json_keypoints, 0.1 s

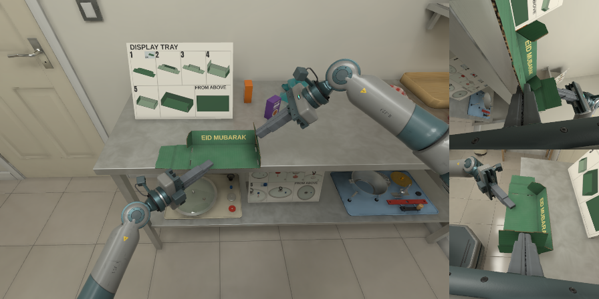R 638 -113 1006, 5 67 -74, 100 -7 0, 0. L 595 51 902, 68 -73 0, 1 0 100, 1. Base. Head 0 46. Camera 136 -1 1452, 69 0 -72, 0 -100 0
{"right": {"points": [632.7, -193.0, 1095.8, 628.3, -112.4, 1006.4, 648.3, -113.9, 1006.4]}, "left": {"points": [513.2, 138.8, 902.8, 595.1, 51.1, 913.0, 595.0, 51.0, 892.0]}, "base": [0.0, 0.0, 0.000], "head": [-0.001, 0.800]}

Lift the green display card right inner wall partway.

{"right": {"points": [657.7, -165.7, 1111.1, 646.4, -87.5, 1019.4, 677.9, -89.4, 1019.4]}, "left": {"points": [513.0, 138.9, 882.7, 594.9, 51.1, 892.3, 594.8, 51.1, 872.1]}, "base": [0.0, -0.1, 0.000]}
